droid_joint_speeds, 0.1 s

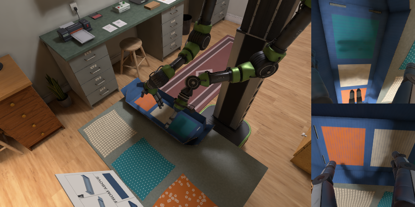R joints -3 10 76 -42 -82 -93, 542 -271 65, 1 -3 -100, -20 98 -3, 126, tips 0 -75 145, 12 74 147, -12 74 147. L joints -40 11 73 -41 -52 -120, 532 -58 66, 16 1 -99, 99 6 16, 126, tips 0 103 127, 12 -103 128, -12 -102 129. Torso joints 788. Base. Camera 1009 341 950, -41 -50 -77, -72 69 -7

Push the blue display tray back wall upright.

[0.08, -0.02, 0.00, -0.02, 0.37, -0.40, 0.00, 0.000, 0.000, 0.000, 0.000, 0.000, 0.000, 0.000, 0.000, 0.000, -0.05, -0.08, 0.10, -0.10, -0.02, 0.07, 0.00, 0.000, 0.000, 0.000, 0.000, 0.000, 0.000, 0.000, 0.000, 0.000, 0.000, 0.000, 0.000, 0.00]
